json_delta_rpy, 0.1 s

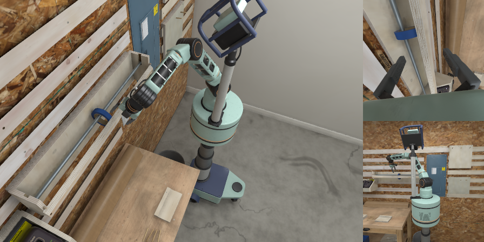R 370 561 717, 58 3 -82, -82 0 -58, 80. Camera -111 1158 1642, 18 -59 -79, -93 -36 5

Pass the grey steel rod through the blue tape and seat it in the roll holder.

{"arm": {"position": {"x": -0.4, "y": 0.5, "z": 0.0}, "rotation": {"roll": 0.0, "pitch": 0.0, "yaw": 0.1}}}
